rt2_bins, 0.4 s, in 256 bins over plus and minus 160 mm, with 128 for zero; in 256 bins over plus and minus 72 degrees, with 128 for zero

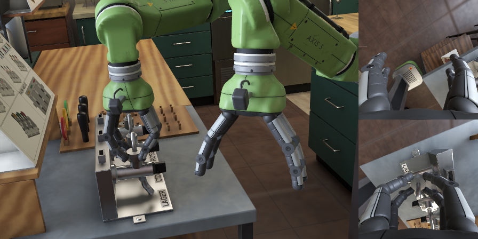R 586 142 124, 0 1 -100, 95 -30 0, 19, tips 19 -18 146, 18 17 147, -18 17 147, -18 -17 147. L 422 361 168, 11 16 -98, 84 -54 0, 126, tips 18 74 147, 18 -74 147, -18 -74 147, -18 74 147. Base. Camera 607 924 501, -13 -92 -38, -98 17 -7

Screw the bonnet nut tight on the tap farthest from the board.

0 128 128 128 128 127 136 255 128 138 124 128 112 121 128 113 122 128 144 121 128 128 128 128 128 128 0 128 128 128 128 128 128 128 128 128 128 128 128 128 128 128
